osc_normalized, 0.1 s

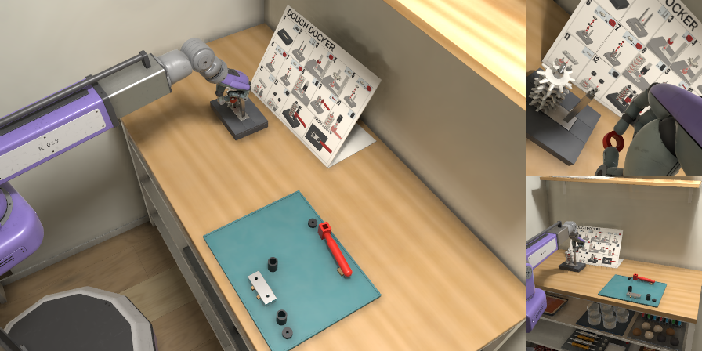R 744 -114 159, -7 1 -100, 96 -26 -7, 2, tips 18 31 104, 18 63 105, 7 33 76, -8 29 68, -17 31 61. Base. Camera 29 -940 1172, 45 44 -78, 70 -71 0

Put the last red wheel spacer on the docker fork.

[0.044, 0.059, 0.010, 0.002, 0.004, 0.000, 1.00, 0.000, 0.000, 0.000, 0.000, 0.000, 0.000, 0.000, 0.000, 0.000, 0.000, 0.000, 0.000, 0.000, 0.000, 0.000, 0.000, 0.000, 0.000]
